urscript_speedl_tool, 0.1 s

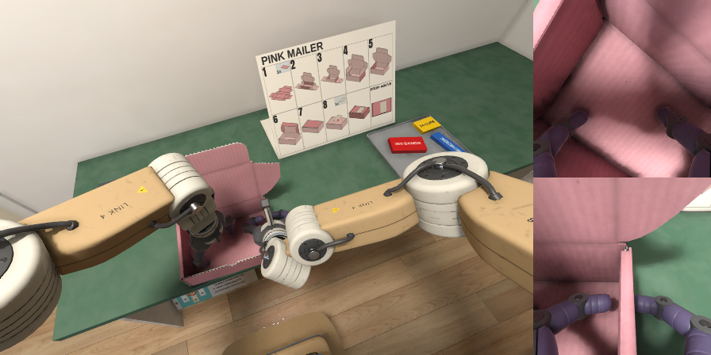R -43 586 278, -19 67 71, 97 0 25, 18, tips 0 -18 128, 0 16 129. L -165 591 199, -4 100 2, 55 0 84, 77, tips 0 47 146, 0 -46 147. Base. Camera 610, -6 83 56, 100 7 0

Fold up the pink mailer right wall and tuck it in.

speedl(in_tool([0.004, 0.006, -0.008, 0.00, 0.00, 0.00]), a=5) # right
rq_move(203) # right
set_thumb([0.000, 0.000, 0.000]) # right
set_index([0.000, -0.012, 0.001]) # right
speedl(in_tool([0.000, 0.000, 0.000, 0.00, 0.00, 0.00]), a=5) # left
rq_move(130) # left
set_thumb([0.000, 0.000, 0.000]) # left
set_index([0.000, 0.000, 0.000]) # left
set_base([0.000, 0.000, 0.00])
